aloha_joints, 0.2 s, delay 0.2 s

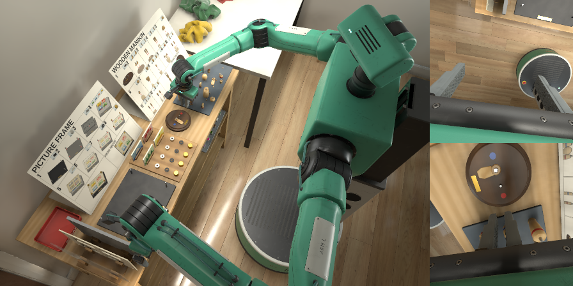R joints 67 21 -79 80 -112 89 156, 641 -72 77, 1 0 -100, 99 -14 1, 12. L joints 11 104 -3 106 105 -94 15, 436 564 366, 0 0 -100, 0 -100 0, 110. Torso joints 649. Base. Camera 245 717 1252, 15 -48 -86, -93 -36 4
[0.198, 1.814, -0.059, 1.854, 1.841, -1.638, 0.262, 1.00, 1.163, 0.367, -1.371, 1.402, -1.961, 1.545, 2.716, 0.11, 0.649, 0.000, 0.000, 0.000]

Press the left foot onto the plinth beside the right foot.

[0.198, 1.813, -0.060, 1.853, 1.840, -1.638, 0.260, 1.00, 1.119, 0.588, -1.326, 1.564, -1.952, 1.553, 2.830, 0.11, 0.649, 0.000, 0.000, 0.000]
